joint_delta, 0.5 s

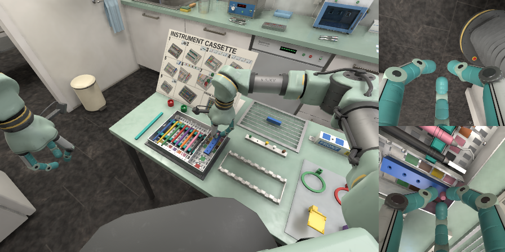R joints 83 41 -95 100 -127 98 -104, 500 -210 35, 0 -1 -100, 70 -71 0, 15, tips 0 -15 147, 13 8 146, -14 8 147. L joints 101 60 -99 120 -119 105 -66, 419 291 144, 0 -1 -100, -4 -100 1, 20, tips 0 18 146, 16 -9 147, -15 -9 147. Torso joints 418. Base. Head -11 49. Camera 103 -15 567, 64 -13 -75, -20 -98 0

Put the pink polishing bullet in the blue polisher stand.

R506502500501504505497501t500500500i500500501m500502500 L500500500500500500500501t500501501i499500500m500500500 B500500500
